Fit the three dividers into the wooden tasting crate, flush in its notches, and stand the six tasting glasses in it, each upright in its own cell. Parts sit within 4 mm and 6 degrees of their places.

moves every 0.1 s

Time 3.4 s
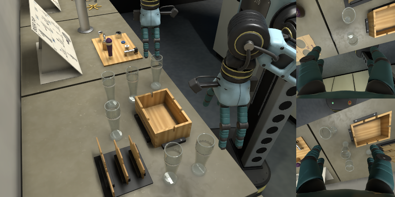C542 R502606440500600500510500400112t519434631i519566631m481566631r481434631e535563508 L544604346500600500490500600112t519566631i519434631m481434631r481566631e613582338

R501499501 L501499501
B501500495
B504498481
R501500502 B507496463
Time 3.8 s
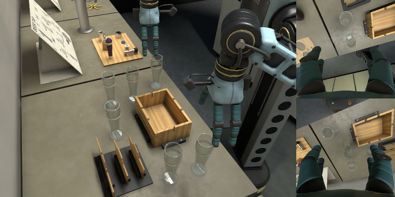C542 R500606444500600501506501400112t519434631i519566631m481566631r481434631e535563510 L539604348500600501494499600112t519566631i519434631m481434631r481566631e610582338

B509495448
B511495439
B512494437
B511494441
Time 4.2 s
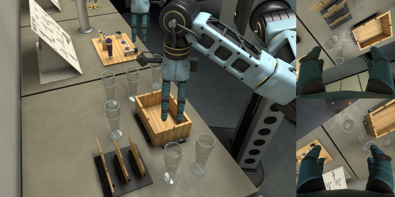C542 R493607469500600500488500401112t519434631i519566631m481566631r481434631e539563527 L514604368500600500512500599112t519566631i519434631m481434631r481566631e583582344

B509495451
B506497466
B503499484
hold
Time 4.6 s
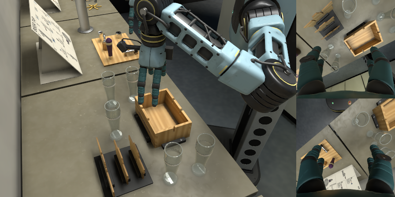C542 R491606481500600500480500402112t519434631i519566631m481566631r481434631e543562536 L504604379500600500520500598112t519566631i519434631m481434631r481566631e568582350

hold
hold
hold
hold
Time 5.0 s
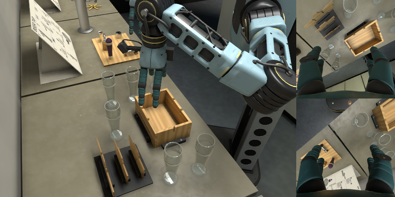C542 R491606480500600500480500402112t519434631i519566631m481566631r481434631e543563536 L504604378500600500520500598112t519566631i519434631m481434631r481566631e568582350

hold
hold
hold
hold
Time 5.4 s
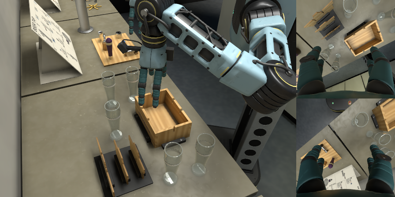C542 R491606480500600500480500402112t519434631i519566631m481566631r481434631e543563536 L504604378500600500520500598112t519566631i519434631m481434631r481566631e568582350

hold
R497497515 L494506495500506500500t500495500i500505500m500505500r500495500
R493495529 L486513488500512500500t500488500i500512500m500512500r500488500
R488493544 L478520482500518500500t500488500i500512500m500512500r500488500
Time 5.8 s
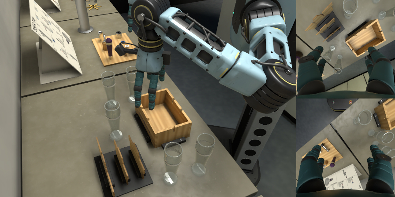C542 R490606485500600500480500402112t519434631i519566631m481566631r481434631e543563538 L502607376500600501527499596100t519557631i519441631m481441631r481558631e568581350

R485492553 L474524479500521500500t500489500i500511500m500511500r500489500
R483491558 L472526477500523501500t500489500i500511500m500511500r500489500
R484491557 L471526476500524501500t500489500i500511500m500511500r500489500
R486492551 L471526476499524502500t500489500i500511500m500511500r500489500
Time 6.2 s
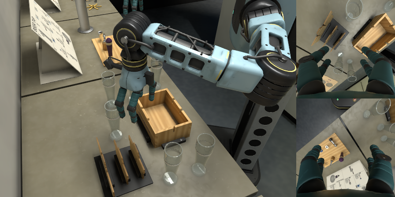C542 R484603503500600500480500402112t519434631i519566631m481566631r481434631e544563547 L492615368501600501551498586073t519544631i519454631m481454631r481546631e566576351

R489493543e504496512 L471526475499524502500t500489500i500511500m500511500r500489500
R493495529 L471527475499524502500t500489500i500511500m500511500r500489500
L470527475500524501500t500488500i500511500m500511500r500489500
L470527476500525501500t500488500i500512500m500512500r500488500
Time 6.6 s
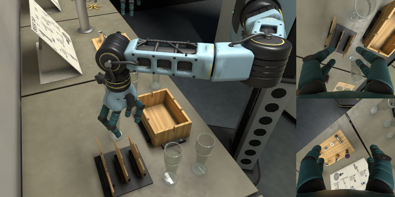C542 R481602512500600500480500402112t519434631i519566631m481566631r481434631e545562551 L483624360502600501572498569047t519530631i519467632m481467632r481533632e560567354

L470526476500525502500t500487500i500512500m500512500r500488500
L470526476500525502500t500494500i500513500m500513500r500487500
L471527477499523502500t500494499i500506499m500506499r500494499
L476531481499520502500i500506499m500506499r500494499
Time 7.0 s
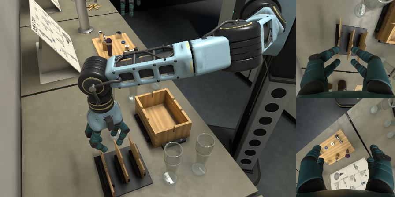C542 R481601512500600500480500402112t519434631i519566631m481566631r481434631e546562551 L473633352502600501588498548025t519519631i519479631m481479631r481521631e549563361

L482533486499515502500t500496499i500504499m500504499r500496499
L490526492t500493497i500512496m500512496r500488496
Lt500498500i500504499m500504499r500496499
L499505499500502501500t500494499i500510497m500510497r500490497
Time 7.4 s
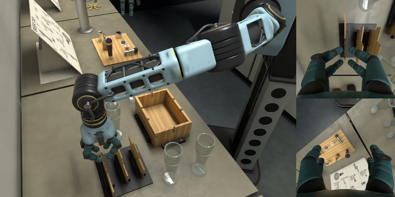C542 R481602512500600500480500402112t519434631i519566631m481566631r481434631e546561551 L469641349501600500592499539012t519514630i519486629m481486629r481513629e542567365

L501500500500501501500t500501501i500500501m500500501r500500501
Lt500503501i500496502m500496502r500504502
hold
hold
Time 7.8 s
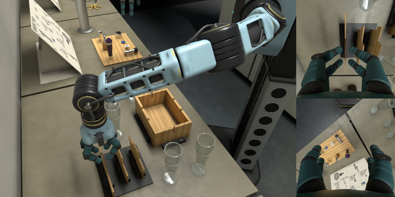C542 R481601512500600500480500402112t519434631i519566631m481566631r481434631e546561551 L469641349500600500593500538016t519516631i519485631m481485631r481515631e542567365

hold
R503499501 L503498502
L504497502
hold
hold
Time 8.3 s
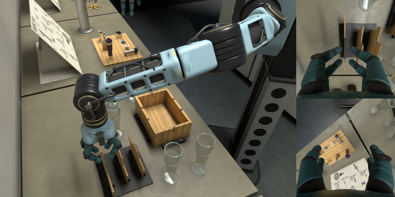C542 R481601512500600500480500402112t519434631i519566631m481566631r481434631e546561551 L469641349500600500593500538017t519517631i519484631m481484631r481516631e542567365

hold
hold
L501512501e492500508
L501524501t500496500i500504500m500504500r500496500e489504510
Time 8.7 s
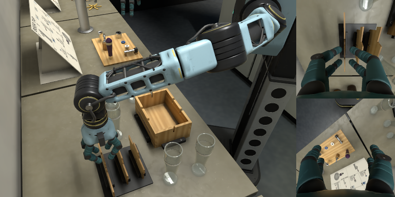C542 R481601512500600500480500402112t519434631i519566631m481566631r481434631e546561551 L469643349500600501593500538017t519516631i519484631m481484631r481516631e542567365

L501529500e488508510
L501525500t500496500i500504500m500504500r500496500e489508509
R502500501 L502517500t500496500i500504500m500504500r500496500e492505507
Lt500496500i500504500m500504500r500496500
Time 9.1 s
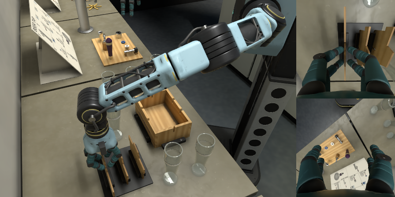C542 R481601512500600500480500402112t519434631i519566631m481566631r481434631e546562551 L469651349500600500593499538006t519511631i519489631m481489631r481511631e539568368

Lt500496500i500504500m500504500r500496500
L502500501t500496500i500504500m500504500r500496500
Lt500496500i500505500m500505500r500495500
Lt500497499i500505498m500505498r500495498
Lt500490495i500517492m500516492r500484492
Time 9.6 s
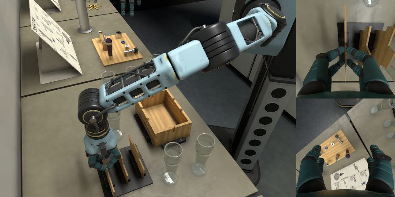C542 R481601512500600500480500402112t519434631i519566631m481566631r481434631e546562551 L469652349500600500593500538000t519508631i519491631m481492631r481508631e538568368

Lt500483490i500527483m500526483r500474483
L502493501t500481489i500529481m500529481r500471481
L502481501
L502466501r500473482
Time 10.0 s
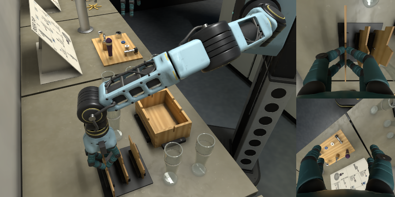C542 R481602512500600500480500402112t519434631i519566631m481566631r481434631e546562551 L469649349500600500593500538000t519506630i519493631m481493630r481507630e539567368

L502455501
L502458501
L502472502
L502486501
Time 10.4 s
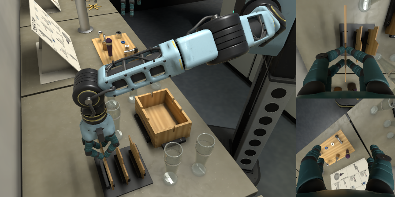C542 R481601512500600500480500402112t519434631i519566631m481566631r481434631e546562551 L469637349500600500593500538000t519506630i519493631m481493630r481507630e542562366

hold
hold
hold
L506481506
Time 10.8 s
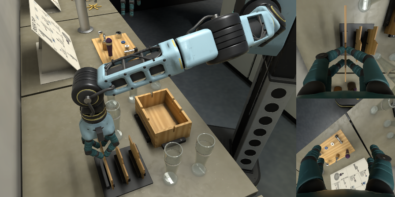C542 R481602512500600500480500402112t519434631i519566631m481566631r481434631e546562551 L469637349500600500593500538000t519506630i519493631m481493630r481507630e542562366

L510464511
L514447516
L517439519
L522439525
